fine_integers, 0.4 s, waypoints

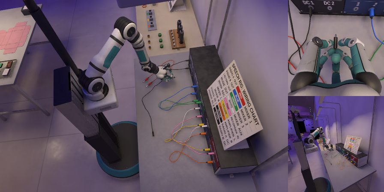R 582 170 938, 66 -11 -74, -68 -49 -54, 19, tips 0 -24 147, 23 -8 147, 1 6 141, 12 -17 93, -11 -2 145. Base. Camera 301 -763 2225, 3 54 -84, 96 -24 -13
58157,17032,93850,-23065,14079,-9613,1864,0,-2438,14684,2291,-787,14661,124,631,14142,1237,-1716,9295,-1130,-239,14522,0,0,0

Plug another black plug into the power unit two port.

66790,18750,90393,-22944,14393,-9656,1852,0,-2468,14681,2274,-784,14657,-640,-69,13443,1190,-1671,9302,-424,227,14089,7,0,0
